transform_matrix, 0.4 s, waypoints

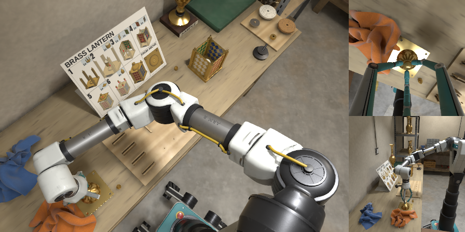R 464 118 850, 0 0 -100, -19 -98 0, 28, tips 0 -19 200, 19 11 199, -17 10 199. Base. Camera 231 21 1808, 16 -34 -93, -80 -60 9
matrix: 0.982 -0.189 -0.004 0.464 -0.189 -0.982 -0.002 0.118 -0.004 0.003 -1.000 0.850; gripper: 0.028; thumb: 0.000 -0.019 0.200; index: 0.019 0.011 0.199; middle: -0.017 0.010 0.199
base: 0.000 0.000 0.000

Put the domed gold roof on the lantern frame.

matrix: 0.983 -0.182 0.003 0.465 -0.182 -0.983 -0.007 0.118 0.004 0.006 -1.000 0.850; gripper: 0.005; thumb: 0.000 0.005 0.191; index: -0.007 -0.004 0.189; middle: 0.010 -0.007 0.188
base: 0.000 0.001 0.000
